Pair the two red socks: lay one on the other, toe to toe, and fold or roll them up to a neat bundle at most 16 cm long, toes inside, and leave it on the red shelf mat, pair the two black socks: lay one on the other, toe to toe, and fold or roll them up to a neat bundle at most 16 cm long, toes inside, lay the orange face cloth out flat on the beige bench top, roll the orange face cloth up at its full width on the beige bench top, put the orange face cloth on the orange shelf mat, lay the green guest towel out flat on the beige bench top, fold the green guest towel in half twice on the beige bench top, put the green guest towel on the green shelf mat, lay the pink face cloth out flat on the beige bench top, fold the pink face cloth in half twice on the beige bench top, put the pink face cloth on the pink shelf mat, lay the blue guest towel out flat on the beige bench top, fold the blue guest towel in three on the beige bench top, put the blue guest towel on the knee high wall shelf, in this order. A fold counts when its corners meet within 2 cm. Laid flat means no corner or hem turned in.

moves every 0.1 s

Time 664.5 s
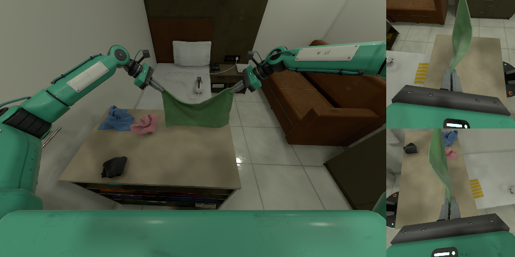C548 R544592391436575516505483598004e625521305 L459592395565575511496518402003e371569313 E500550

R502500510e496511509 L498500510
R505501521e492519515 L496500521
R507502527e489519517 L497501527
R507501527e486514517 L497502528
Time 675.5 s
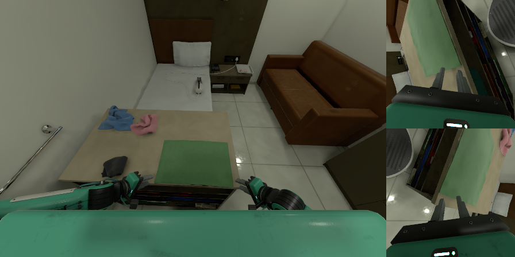C548 R552659302460575553455434560030e632612200 L444660307545574549449567446030e339582251 E500550

hold
hold
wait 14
R498499499501499501500
R492496499502497503500
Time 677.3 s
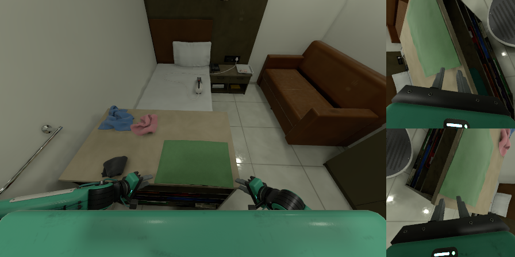C548 R551659302458574553455432559030e632612200 L444660307546574549449567446030e339582251 E500550

R484492499502495506500
R476488499504493509500e500504506
R469483499505492512500e499506506
R463477498507491515500e500505508
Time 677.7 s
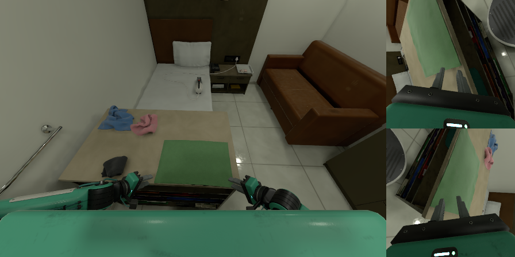C548 R539653302443563552460423550030e632613202 L444659307545574549449567446030e339582251 E500550

R460470498509490518500e501504511
R460463499511491521500e502505512
R462457500512493523500e502505514
R466452502512495525500e503505516
